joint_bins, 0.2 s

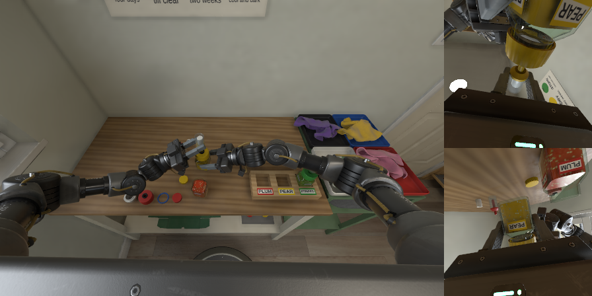R joints 52 24 -79 97 -25 -7 54, 503 76 117, 17 88 -44, -98 19 -1, 58. L joints 47 43 -96 99 38 30 60, 506 87 223, 32 -88 34, 94 35 0, 33. Torso joints 790. Base. Camera 126 1 679, 62 1 -79, 2 -100 0

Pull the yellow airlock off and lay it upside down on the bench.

128 128 128 128 128 128 128 104 127 134 128 131 129 131 129 54 128 128 128 128
